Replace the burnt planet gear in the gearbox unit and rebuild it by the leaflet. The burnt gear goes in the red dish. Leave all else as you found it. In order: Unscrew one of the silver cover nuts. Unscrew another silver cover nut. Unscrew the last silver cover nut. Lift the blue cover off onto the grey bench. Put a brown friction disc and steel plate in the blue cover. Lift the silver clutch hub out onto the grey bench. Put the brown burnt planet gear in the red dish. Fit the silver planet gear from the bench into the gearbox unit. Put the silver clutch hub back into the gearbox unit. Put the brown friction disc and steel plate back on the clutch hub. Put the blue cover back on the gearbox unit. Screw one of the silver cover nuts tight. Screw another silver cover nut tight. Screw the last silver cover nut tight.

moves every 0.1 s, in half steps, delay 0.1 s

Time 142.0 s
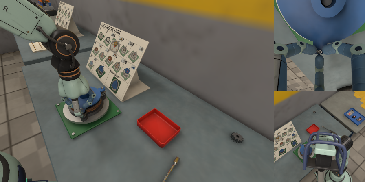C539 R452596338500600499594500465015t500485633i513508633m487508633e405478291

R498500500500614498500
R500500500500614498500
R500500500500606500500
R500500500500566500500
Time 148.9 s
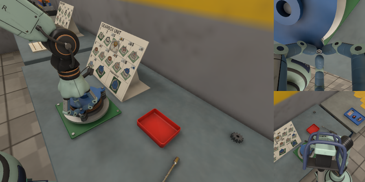C539 R452596338500600499554499416014t500485632i513507633m487508633e405478291

R500502500500568500500
hold
hold
R500498500500500500500
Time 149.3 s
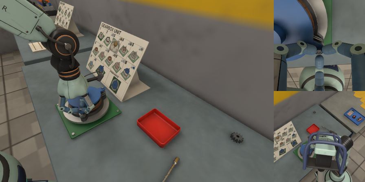C539 R452596338500600499505499400014t500485632i513507633m487508633e405478291

Rt500505500i496498500m504497500
hold
R500498502500496500500t500505500i496498500m504497500
R500498502500484500500t500499500i495498500m505497500
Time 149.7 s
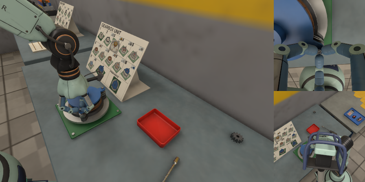C539 R452596338500600499505499400008t500489632i511506633m489506633e405478291

R500500500500468500500t500499500i495498500m505498500
R500500500500434500500i498499500m501500499
R500502500500404500500t500503499i497498497m504499497
R500502500500388500500t500505497i494497494m506497494
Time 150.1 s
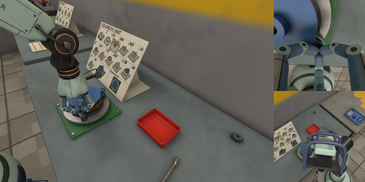C539 R452595338500600499531499405005t500489633i509505634m491504634e405477291

R500502500500388500500t500506496i493496493m508496493
R500500500500386502500
R500500500500386502500i492496494
R500500500500388500500m507495494
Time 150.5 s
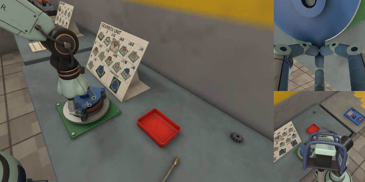C539 R452595338500600499592500460004t500490632i509505633m492505633e405478291

R500502500500388500500
R502500500500386500500
R502500500500388500500
R502500500500386500500
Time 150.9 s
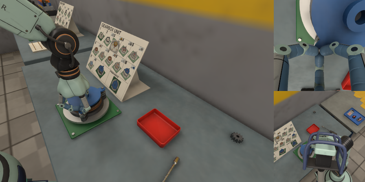C539 R453595337500600500591500542004t500489632i509505633m491505633e405478291

R502500500500386500500
R502500500500388500500
R502498500500388500500
R502500500500388500500
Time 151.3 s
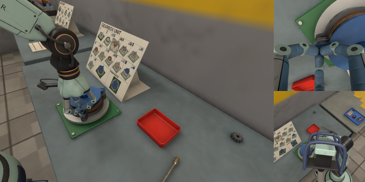C539 R453595338500600500537500593005t500489632i509505633m491505633e405477291

R502500500500386500500
R502500500500388500500
R502500500500386500500
R502500500500388500500
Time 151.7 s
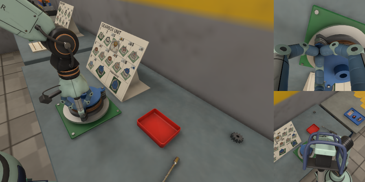C539 R453595338500600501446499584005t500490632i509505633m491505633e405477291

R502500500500386500500
R502498502500388500500
R502498502500386500500
R502500500500388500500i492497495
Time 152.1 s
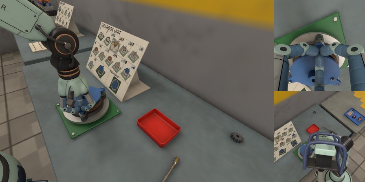C539 R453595338499600500401499515004t500490632i509505633m491505633e405478291

R502500500500394500500
R500500500500436500500
R500500500500478500500
Rt500505497i493497495m506495495
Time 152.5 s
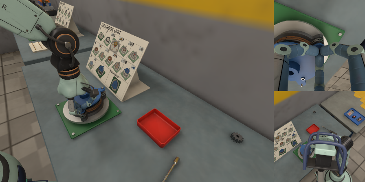C539 R453595338499600499415499447004t500490632i509505633m491505633e405478291

Rt500504497i494498496m505496496
Rt500503498i496499497m504497497
Rt500501499i498499499m501499499
R500500500502502500500t500499500i501501500m499501500
R500500500502508500500t500496500i503502500m497502500
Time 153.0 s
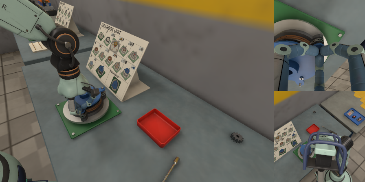C539 R453595338499600500416499446005t500490632i509505633m491505633e405478291

R500500500500520500500t500495500i504502500m496502500
R500500500498558500500i504502500m496502500
R500502500500594500500
R500502500500610500500
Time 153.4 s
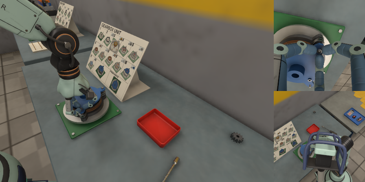C539 R453595338499600500403499475013t500485632i512507633m488507633e405477291

R500500500500612500500
R500500502500614500500
R500500500500616500500
R500500500500614500500
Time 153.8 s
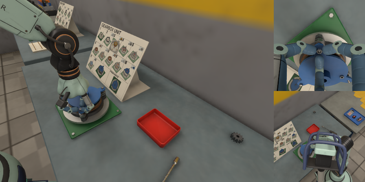C539 R453595338500600501417499556015t500485632i513508633m487508633e405477291

R502500500500616500500
R502502500500614500500
R500502500500614500500
R500500498500612500500
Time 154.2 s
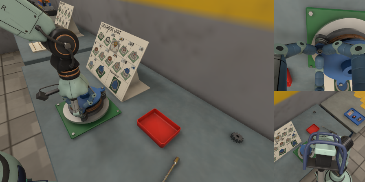C539 R453596338500600500490500599015t500485632i513508633m487508633e405478291

R500498498500614500500
R500498500500614500500
R498500502500614500500
R498500502500616500500
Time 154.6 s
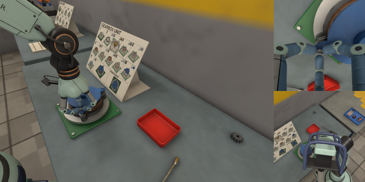C539 R453595337501600500568500573015t500485632i513508633m487508633e405477291

R500500500500614500500
R500500500500612500500
R500500500500612500500
R500500500500616500500
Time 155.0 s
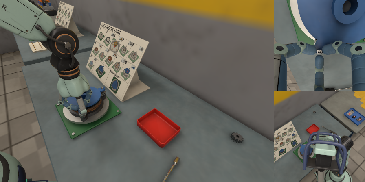C539 R452595338500600499600500496015t500485632i513508633m487508633e405478291

R500500498502614500500
R500500498500614500500
R500500500500616500500
R500500502500614500500
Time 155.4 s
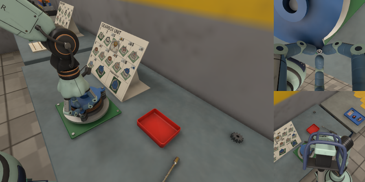C539 R452595338500600499562500422015t500485632i513508633m487508633e405478291

R500500500500606500500
R500500500500568500500
R500500500500526498500
hold
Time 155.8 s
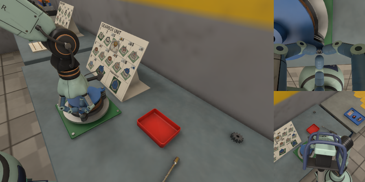C539 R452595338499600500505500400015t500485632i513508633m487508633e405478291

hold
R500500500500498500500t500505501i495497500m505497500
R500498500500494500500
R500500500500484500500
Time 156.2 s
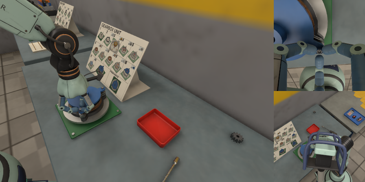C539 R452595338500600500505499400011t500487633i512507633m488507633e405477291

R500500500500468500500t500505500i495497500m505497500
R500500500500436500500t500503500i497498500m502498500
R500500500500404500500t500502498i497498497m503498497
R502502500500390502500t500504496i495497495m505497495
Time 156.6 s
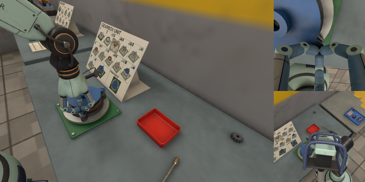C539 R452595338500600500541500409005t500490634i509505634m491505634e404477290

R500502500498388502500
R500500500500386500500i494497495m506497495
R500500500500388500500m506496495
R500500500500388500500t500505496i493496494m507496494
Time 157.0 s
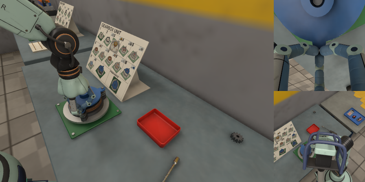C539 R452595338500600500596500470004t500490633i509505633m491505633e405477291

R500500500500388500500
R500500498500388500500
R500500500500386500500
R500500500500386500500
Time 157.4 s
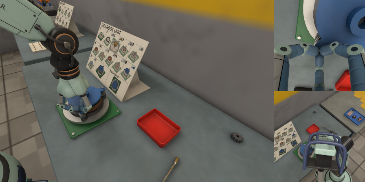C539 R453595337501600500585499553004t500490633i509505633m491505633e405477291

R500500500500388500500
R500500500500386500500
R502500500500386500500
R502500500500386500500
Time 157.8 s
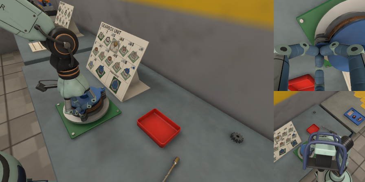C539 R453595338500600501517499599004t500490633i509505633m491505633e404477291

R502500500498386500500
R502500500498388500500
R502500500500388500500
R502500500500386500500
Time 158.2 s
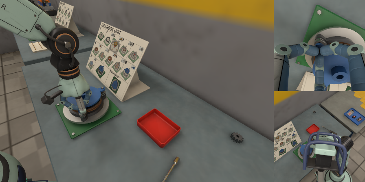C539 R453595338500600500437500577005t500490633i509505633m492506633e405478291

R500500500500386500500
R500500500500388500500
R502500500500390500500
R502500500500386500500
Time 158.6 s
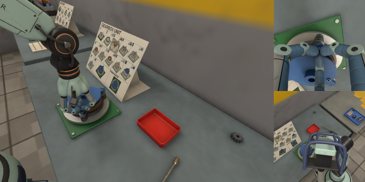C539 R453595338500600500400500503005t500490632i509505633m491506633e405477291

R500500500500394500500i491496494m507495494
R500500500500434500500
hold
R500500500500496500500
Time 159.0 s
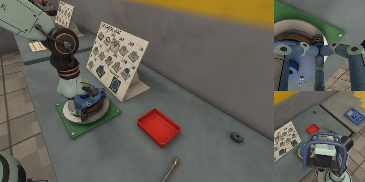C539 R453595338500600500416499445005t500490632i509505633m491505633e405477291

hold
hold
R500500502500502500500t500504498i493497496m506496496
R500500500500504500500t500501499i498499499m502499499
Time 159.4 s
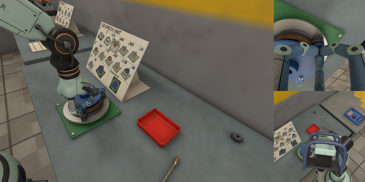C539 R453595338500600500417499445005t500490632i509505633m491505633e405477291

R500500500500510500500t500499500i501501500m499500500
R500502500500520500500t500496500i503502500m497502500
R500502500500556500500t500495500i504503500m496502500
R500500500500594500500
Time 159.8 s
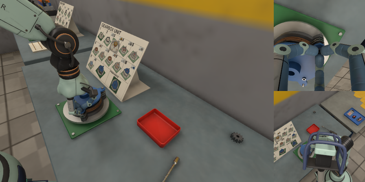C539 R453595338500600500410500456008t500488633i510506633m490506633e405477291

R500498500500612500500i502501500
R500500500500616500500
R500500500500616500500
R500500500500616500500
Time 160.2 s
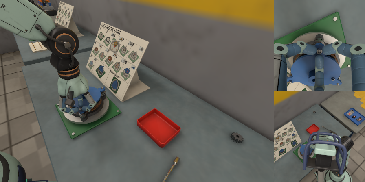C539 R453595338500600500407500537014t500485633i513507633m488508633e405477291

R500500500500612500500
R500500500500614500500
R502500500500612500500
R502500500500612500500
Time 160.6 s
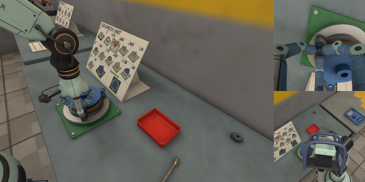C539 R453595338500600500468500595014t500485633i513507633m487508633e405477291

R500502500500614500500
R500502500500614500500
R500500502500614500500
R500498502500616500500
